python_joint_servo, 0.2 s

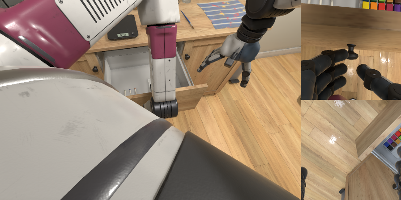R joints 135 -11 32 82 -26 -50 -45, 561 15 352, 0 0 -100, 0 100 0, 126, tips 0 -75 145, 23 74 147, 0 74 147, -23 74 147. L joints 112 1 25 126 54 57 92, 397 184 149, 29 30 -91, 71 -70 0, 13, tips 0 18 145, 23 -13 146, 0 -13 146, -23 -13 146. Torso joints 181. Head 34 60. Camera 148 38 730, 42 28 -86, 56 -83 0
right.servo_j([2.364, -0.186, 0.564, 1.428, -0.446, -0.875, -0.780])
right.gripper.move(0.126)
right.move_thumb(0.000, -0.075, 0.145)
right.move_index(0.023, 0.074, 0.147)
right.move_middle(0.000, 0.074, 0.147)
right.move_ring(-0.023, 0.074, 0.147)
left.servo_j([1.946, 0.019, 0.445, 2.202, 0.936, 1.001, 1.607])
left.gripper.move(0.013)
left.move_thumb(0.000, 0.018, 0.145)
left.move_index(0.023, -0.013, 0.146)
left.move_middle(0.000, -0.013, 0.146)
left.move_ring(-0.023, -0.013, 0.146)
torso.move(0.181)
head.move(0.600, 1.042)

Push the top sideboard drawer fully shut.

left.servo_j([1.951, 0.029, 0.430, 2.199, 0.919, 0.996, 1.599])
left.gripper.move(0.004)
left.move_thumb(0.000, 0.010, 0.142)
left.move_index(0.023, -0.009, 0.145)
left.move_middle(0.000, -0.009, 0.145)
left.move_ring(-0.023, -0.009, 0.145)
head.move(0.602, 1.042)
